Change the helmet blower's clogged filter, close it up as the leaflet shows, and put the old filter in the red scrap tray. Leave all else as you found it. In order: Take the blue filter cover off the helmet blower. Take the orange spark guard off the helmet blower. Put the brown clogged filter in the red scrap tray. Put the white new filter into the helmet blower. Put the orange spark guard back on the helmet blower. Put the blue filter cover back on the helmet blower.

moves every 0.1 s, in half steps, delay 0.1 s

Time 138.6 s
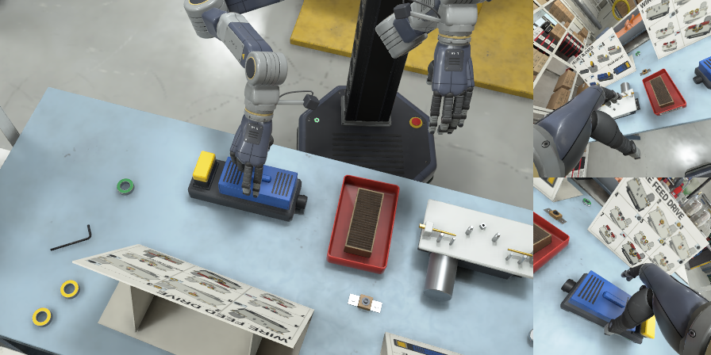C562 R490793410500600501474501403096t515490623i524604625m506604625r490540566l479539560e459768499 L578757427500600500502500600096t515512623i521394624m504394625r487393622l472396602e570772488

R488424539i500502500m500502500e487462518
R480440557500496500500m500501500
R473458571500494500500t500499500i500502499m500501500
R468472576500494500500
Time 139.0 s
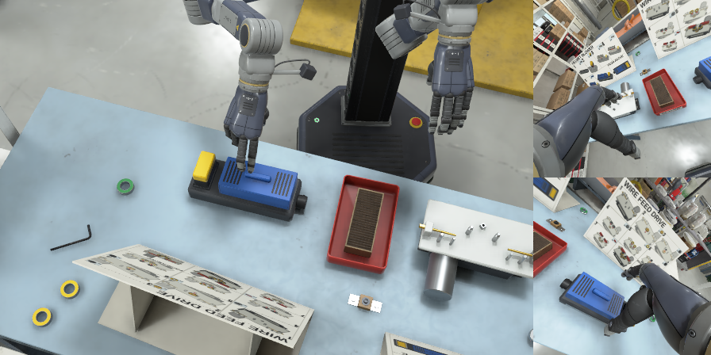C562 R487778418500600501475501403096t515489623i524604625m506606626r490540566l479539560e456761503 L578757427500600500502500600096t515512623i521394624m504394625r487393622l472396602e570772488

R466480577500492500500e486510571
R467484577501492498500
R470486577501492498500
R473488571500492500500e498514564
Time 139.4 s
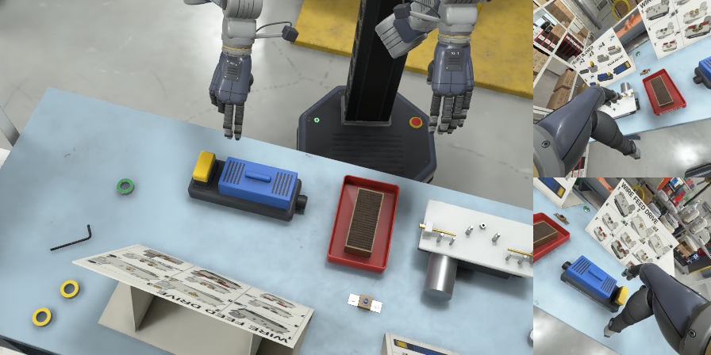C562 R479773435500600500481500402096t515488623i524606624m506606626r490540566l479539560e453763519 L578757427500600500502500600096t515512623i521394624m504394625r487393622l472396602e570772488

R475488566500492500500
R478488560502494501500
R480488555502494501500
R484488548
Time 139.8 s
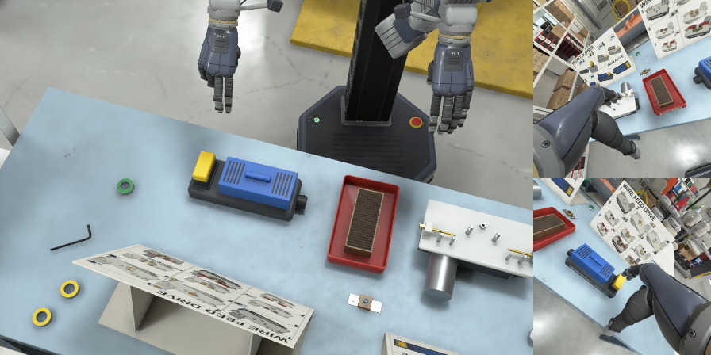C562 R473770449500600500486500401096t515488623i524606624m506606626r490540566l479539560e453767532 L578757427500600500502500600096t515512623i521394624m504394625r487393622l472396602e570772488

R488490539500498500500
R494492526500498500500
R497494516
hold
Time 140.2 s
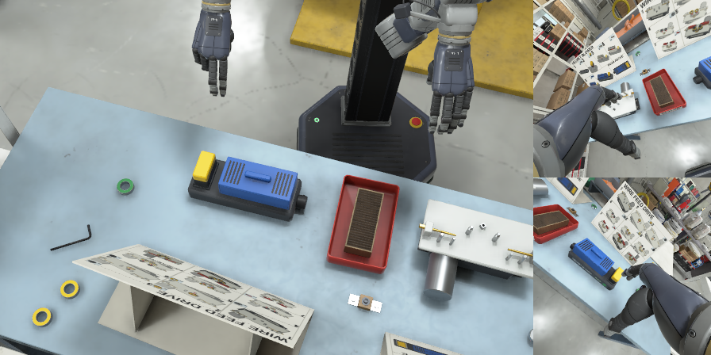C562 R470768457500600500489500401096t515488623i524606624m506606626r490540566l479539560e454769538 L578757427500600500502500600096t515512623i521394624m504394625r487393622l472396602e570772488

R500498504
R501498503500498500500
Re500496504
R504498502500500500500
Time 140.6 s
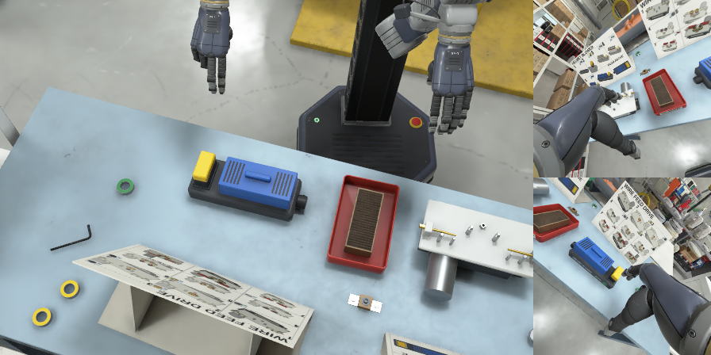C562 R469768458500600500490500401096t515488623i524606624m506606626r490540566l479539560e454769539 L578757427500600500502500600096t515512623i521394624m504394625r487393622l472396602e570772488

hold
hold
hold
hold
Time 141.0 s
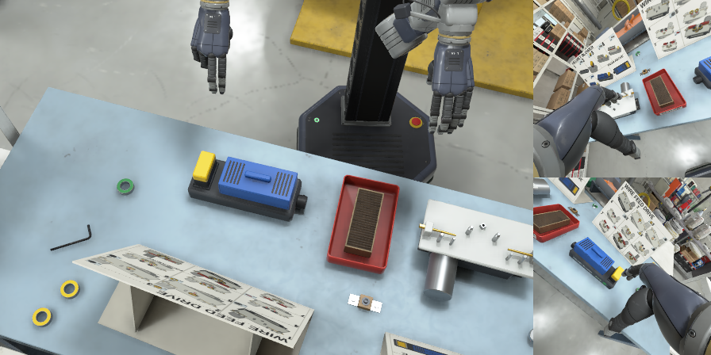C562 R469768458500600500490500401096t515488623i524606624m506606626r490540566l479539560e454768540 L578757427500600500502500600096t515512623i521394624m504394625r487393622l472396602e570772488

hold
hold
hold
hold
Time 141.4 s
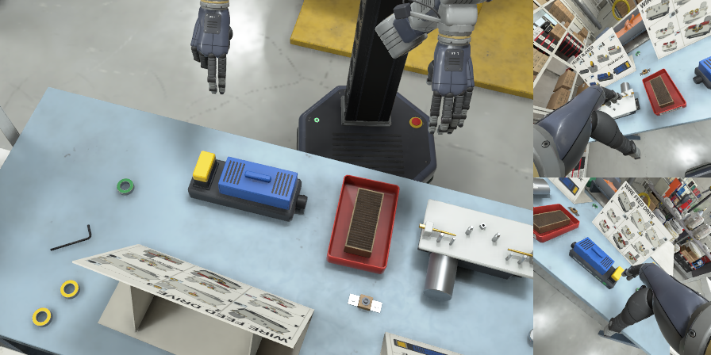C562 R469768458500600500490500401096t515488623i524606624m506606626r490540566l479539560e454768539 L578757427500600500502500600096t515512623i521394624m504394625r487393622l472396602e570772488

hold
hold
hold
hold
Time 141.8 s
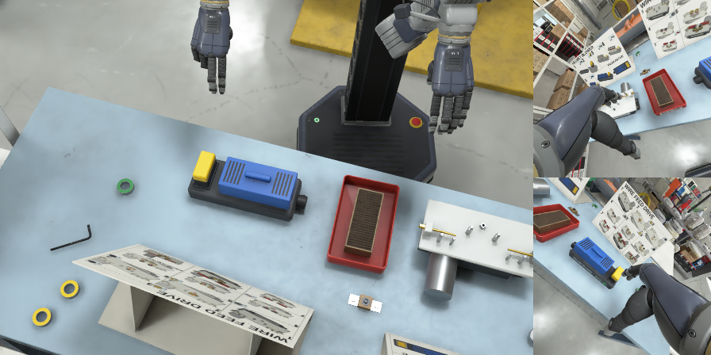C562 R469768458500600500490500401096t515488623i524606624m506606626r490540566l479539560e454768539 L578757427500600500502500600096t515512623i521394624m504394625r487393622l472396602e570772488

done
